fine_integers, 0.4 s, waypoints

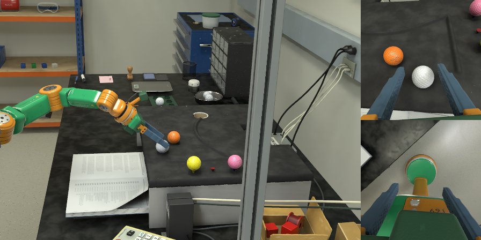R 227 28 179, 0 0 -100, 0 -100 0, 80. L 343 587 44, 47 60 -64, 79 -62 0, 59. Camera 1220 -533 702, -54 75 -38, 80 60 3
22706,2821,17918,31396,6,-35,8000,34339,58724,4374,-22972,-11187,-10715,5949

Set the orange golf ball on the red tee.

22674,2833,17930,31408,6,-17,8000,33696,59534,6693,-22948,-11194,-10737,5949
